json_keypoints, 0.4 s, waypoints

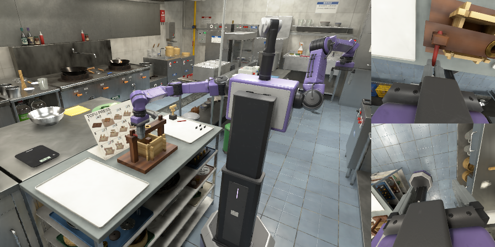R 528 -363 458, 0 0 -100, 0 -100 0, 94. L -394 503 219, 0 0 -100, 100 -1 0, 9. Base. Camera -1225 -269 805, 78 46 -42, 52 -86 2
{"right": {"points": [528.1, -363.2, 578.1, 528.2, -306.2, 458.1, 528.2, -420.2, 458.1]}, "left": {"points": [-393.6, 503.7, 338.7, -379.5, 502.9, 218.7, -408.2, 503.3, 218.8]}, "base": [0.0, 0.0, 0.000]}

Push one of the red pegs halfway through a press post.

{"right": {"points": [527.9, -363.5, 578.3, 528.0, -306.5, 458.3, 528.0, -420.5, 458.3]}, "left": {"points": [-393.0, 516.7, 339.7, -379.7, 516.5, 219.6, -407.5, 517.0, 219.8]}, "base": [0.2, 0.0, 0.001]}
